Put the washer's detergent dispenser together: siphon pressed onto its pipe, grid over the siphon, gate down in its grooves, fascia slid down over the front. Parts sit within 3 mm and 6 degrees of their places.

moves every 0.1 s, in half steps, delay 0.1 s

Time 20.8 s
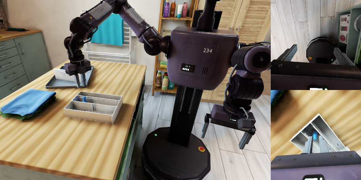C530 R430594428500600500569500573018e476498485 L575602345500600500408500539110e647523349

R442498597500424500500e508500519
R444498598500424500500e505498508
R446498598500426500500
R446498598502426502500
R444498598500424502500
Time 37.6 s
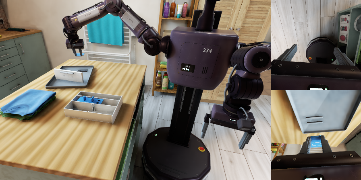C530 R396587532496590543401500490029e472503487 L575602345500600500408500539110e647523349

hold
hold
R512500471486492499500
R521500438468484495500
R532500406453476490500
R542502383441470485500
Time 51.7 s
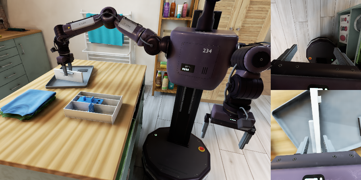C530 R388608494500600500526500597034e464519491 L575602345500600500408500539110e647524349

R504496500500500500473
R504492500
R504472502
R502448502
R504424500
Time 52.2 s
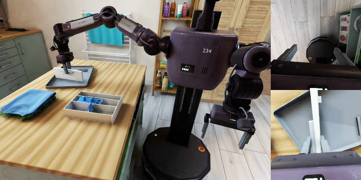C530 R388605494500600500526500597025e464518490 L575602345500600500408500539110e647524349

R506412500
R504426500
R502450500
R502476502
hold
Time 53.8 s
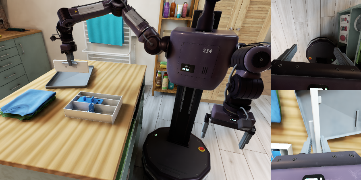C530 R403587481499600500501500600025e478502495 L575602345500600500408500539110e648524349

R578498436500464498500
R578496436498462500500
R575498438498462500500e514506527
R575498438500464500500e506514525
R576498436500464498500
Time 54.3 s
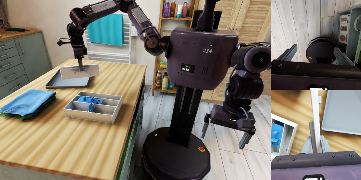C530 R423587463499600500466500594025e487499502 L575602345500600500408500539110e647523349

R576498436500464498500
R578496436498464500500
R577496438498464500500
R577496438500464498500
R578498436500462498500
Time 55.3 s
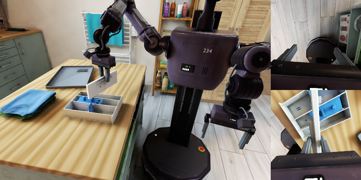C530 R464587427500600500413500549025e483499498 L575602345500600500408500539110e647523349

R573506438498464500500
R571518444500466498500e467496433
R554530458500476498500e463508441
R528540478498488498500e469514459
R511534493e480512478
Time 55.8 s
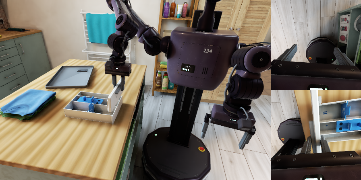C530 R482591411500600501402499520025e475498483 L575602345500600500408500539110e647523349

hold
R502500502
hold
hold
R502502500500500502500
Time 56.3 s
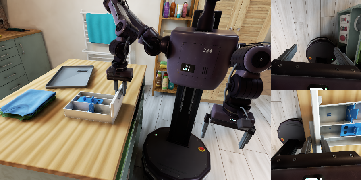C530 R483595410501600500402501518025e472500481 L575602345500600500408500539110e647523349

R504504498
R504506500502500502500
R502504500
R500502500
R500502502
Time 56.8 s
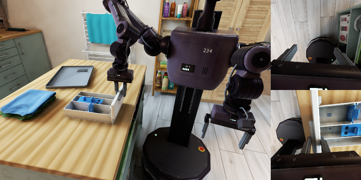C530 R483597409499600501402499518025e472499479 L575602345500600500408500538110e647523349

R500502504
R500502504
R500504502
R502506500
R502504500
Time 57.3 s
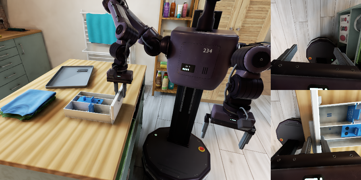C530 R483598410500600501402499518025e471500479 L575602345500600500408500539110e647523349

hold
hold
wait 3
R502498504
hold
hold
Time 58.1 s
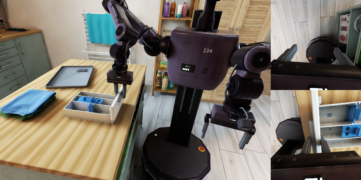C530 R483599410499600501402499518025e471500478 L575602345500600500408500539110e647523349

hold
R500510502
R500524500
R500530500
R500528500498500500500
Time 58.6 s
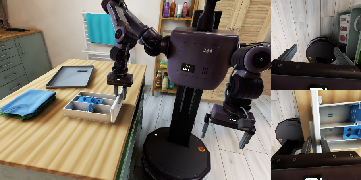C530 R483603410500600501402499518025e470501477 L575602345500600500408500539110e647523349

R502524502
R502520502
R502516502
R502512502
R502506502
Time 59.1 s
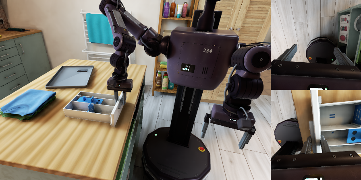C530 R482609410500600500402500518025e468503474 L575602345500600500408500539110e647523349

hold
hold
R500502502500500500515
hold
hold
hold
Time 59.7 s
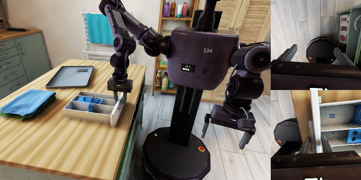C530 R482610410499600500402499518039e467503474 L575602345500600500408500539110e647523349

R502494502
R504472502
R504448502
R502428500
R502420500
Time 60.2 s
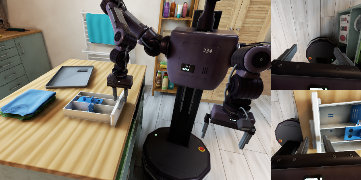C530 R482602410499600500402499518040e469502477 L575602345500600500408500539110e647523349

R502430502
R500450502
R500474502
hold
hold
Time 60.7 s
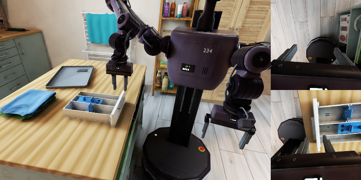C530 R482589410499600500402500518040e474498483 L575602345500600500408500539110e647523349

hold
hold
hold
hold
hold
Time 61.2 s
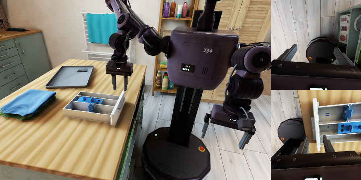C530 R482589410499600500402499518040e475498483 L575602345500600500408500539110e647523349

hold
hold
hold
hold
hold
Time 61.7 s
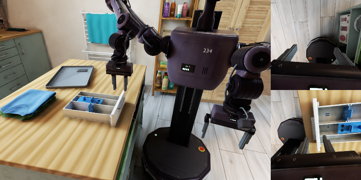C530 R482589410499600500402499518040e475498483 L575602345500600500408500539110e647523349

done
